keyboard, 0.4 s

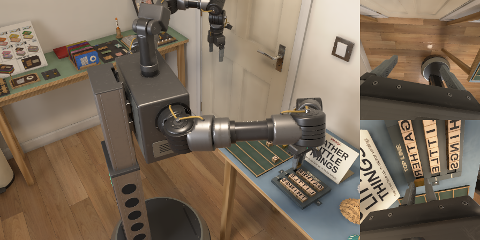R 448 1017 942, 0 100 0, -85 0 -53, 23. L 159 844 1587, 0 100 0, 36 0 -93, 110. Base. Camera 1070, -3 63 78, 100 4 0

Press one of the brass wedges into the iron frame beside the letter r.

R> f20 w1 x23
